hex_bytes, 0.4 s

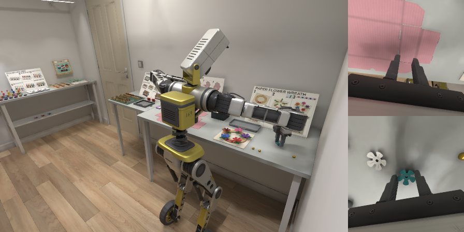R 630 647 991, 0 100 0, 8 0 -100, 38. L 112 553 1367, 0 100 0, 72 0 -70, 27. Base. Camera 672, -2 40 91, 100 4 0

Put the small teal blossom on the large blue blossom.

5706A561B806802706BEE800800800800800800C01800800800
